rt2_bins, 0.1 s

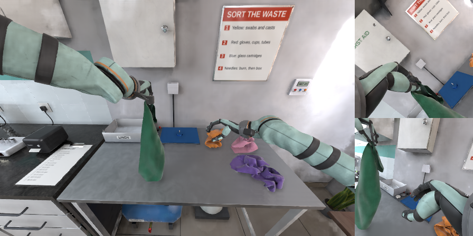R 509 -130 292, 3 68 -73, 91 28 30, 36, tips 13 15 105, 18 63 105, 3 63 105. L 521 116 435, 47 -6 -88, -87 11 -48, 0, tips 12 -35 105, 19 -42 106, 3 -46 104. Base. Head 2 27. Camera 108 2 599, 87 2 -50, 3 -100 0

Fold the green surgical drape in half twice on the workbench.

0 128 128 128 128 128 128 141 128 128 128 128 128 128 128 128 128 128 128 129 128 128 141 255 128 128 128 128 128 128 128 128 128 128 128 128 128 128
